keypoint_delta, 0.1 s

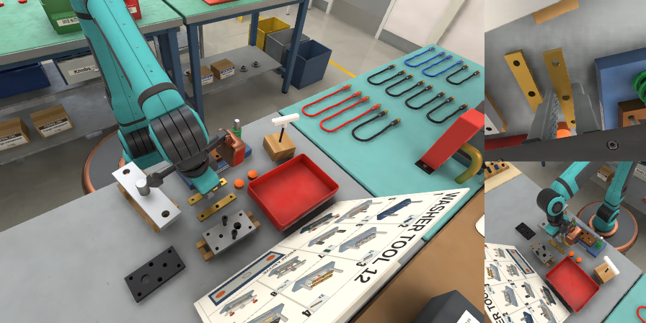R -58 543 346, 15 98 12, -64 0 77, 18. Camera 575, 5 77 63, 100 -6 0

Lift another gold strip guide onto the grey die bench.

R500508500488501514511501487
